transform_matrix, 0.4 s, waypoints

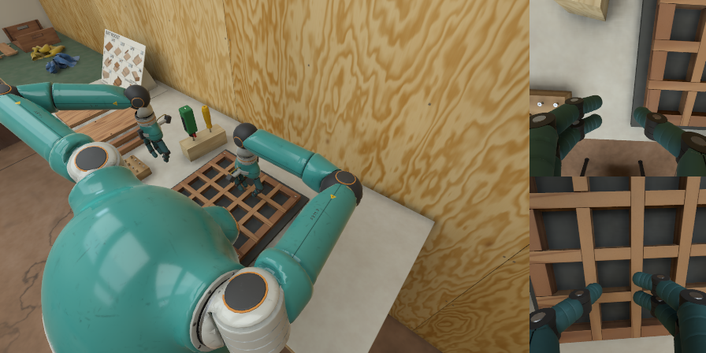R 371 103 93, -1 5 -100, -2 100 5, 33, tips 0 -26 146, 12 24 146, -12 24 147. L 262 429 142, 0 0 -100, 0 -100 0, 34, tips 0 26 145, 12 -25 146, -12 -25 147. Base. Camera -32 -346 794, 50 46 -73, 65 -76 -3
right matrix: -1.000 -0.018 -0.012 0.371 -0.018 0.998 0.053 0.103 0.011 0.053 -0.999 0.093; gripper: 0.033; thumb: 0.000 -0.026 0.146; index: 0.012 0.024 0.146; middle: -0.012 0.024 0.147
left matrix: 1.000 0.002 -0.004 0.262 0.002 -1.000 0.002 0.429 -0.004 -0.002 -1.000 0.142; gripper: 0.034; thumb: 0.000 0.026 0.145; index: 0.012 -0.025 0.146; middle: -0.012 -0.025 0.147
base: 0.000 0.000 0.000

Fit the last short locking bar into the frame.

right matrix: -1.000 -0.017 -0.009 0.359 -0.018 1.000 0.014 0.022 0.009 0.014 -1.000 0.148; index: 0.012 0.025 0.147; middle: -0.012 0.025 0.147
left matrix: 1.000 0.002 -0.004 0.262 0.002 -1.000 0.003 0.428 -0.004 -0.003 -1.000 0.141
